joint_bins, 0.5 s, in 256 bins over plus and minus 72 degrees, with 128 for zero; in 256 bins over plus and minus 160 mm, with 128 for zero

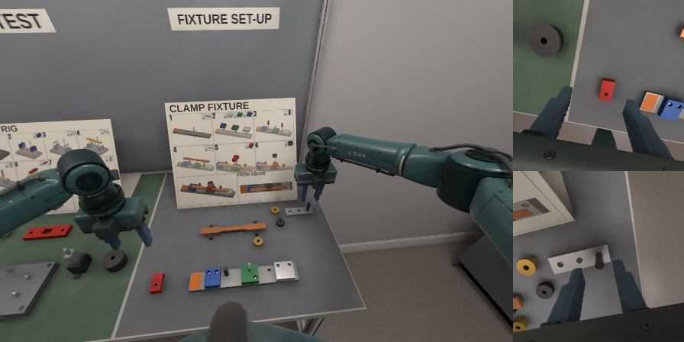R joints 77 31 -94 63 -95 76 -146, 571 -228 74, -1 -1 -100, -1 -100 1, 34. L joints 56 54 -61 113 73 -97 53, 415 245 144, 0 0 -100, 0 -100 0, 60. Torso joints 496. Base. Head -6 40. Camera 114 -9 583, 76 -8 -64, -10 -99 0

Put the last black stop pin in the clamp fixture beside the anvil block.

125 127 128 125 127 125 127 66 128 128 128 128 128 128 128 138 128 128 128 128 128 128
